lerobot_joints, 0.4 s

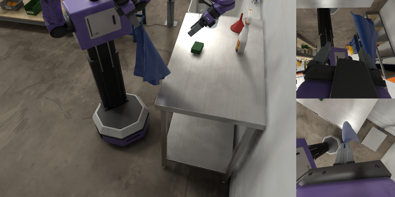R joints 158 0 43 67 29 -98 163, 468 50 1379, 4 34 -94, 100 -9 1, 3. L joints 147 28 -7 70 61 -133 70, 477 359 1232, -32 -62 -71, 67 -68 30, 85. Torso joints 837. Camera 1306 -314 1951, -58 27 -77, 48 88 -5
{"right_j1.pos": 157.9, "right_j2.pos": -0.5, "right_j3.pos": 42.7, "right_j4.pos": 67.2, "right_j5.pos": 29.4, "right_j6.pos": -97.7, "right_j7.pos": 163.4, "right_grip.pos": 3, "left_j1.pos": 147.4, "left_j2.pos": 28.2, "left_j3.pos": -7.3, "left_j4.pos": 69.5, "left_j5.pos": 60.6, "left_j6.pos": -132.7, "left_j7.pos": 69.6, "left_grip.pos": 91, "t1.pos": 837.3}

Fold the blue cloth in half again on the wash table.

{"right_j1.pos": 158.1, "right_j2.pos": -0.3, "right_j3.pos": 42.6, "right_j4.pos": 67.4, "right_j5.pos": 29.3, "right_j6.pos": -97.5, "right_j7.pos": 163.2, "right_grip.pos": 0, "left_j1.pos": 144.4, "left_j2.pos": 38.8, "left_j3.pos": -12.6, "left_j4.pos": 77.9, "left_j5.pos": 71.8, "left_j6.pos": -123.4, "left_j7.pos": 85.3, "left_grip.pos": 91, "t1.pos": 837.4}
